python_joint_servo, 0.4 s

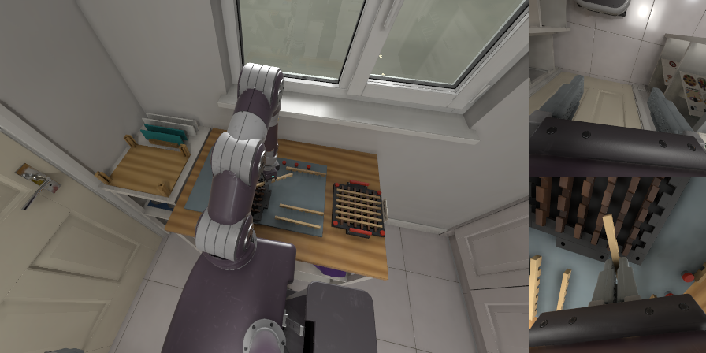R joints 96 48 10 116 -2 5 55, 22 -523 79, 0 -1 -100, 50 -86 0, 8. L joints -5 13 30 110 0 27 5, 383 157 204, 0 0 -100, 0 100 0, 94. Torso joints 784. Base. Head -80 58. Camera -47 -70 845, 9 -52 -85, -98 -18 0
right.servo_j([1.682, 0.838, 0.167, 2.033, -0.035, 0.096, 0.965])
right.gripper.move(0.008)
left.servo_j([-0.095, 0.231, 0.522, 1.918, -0.001, 0.471, 0.096])
left.gripper.move(0.094)
torso.move(0.784)
base.move(0.000, 0.000, 0.000)
head.move(-1.394, 1.010)

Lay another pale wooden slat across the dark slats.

right.servo_j([1.387, 0.766, 0.265, 2.154, 0.051, -0.046, 0.548])
right.gripper.move(0.000)
left.servo_j([-0.094, 0.232, 0.522, 1.917, 0.001, 0.472, 0.093])
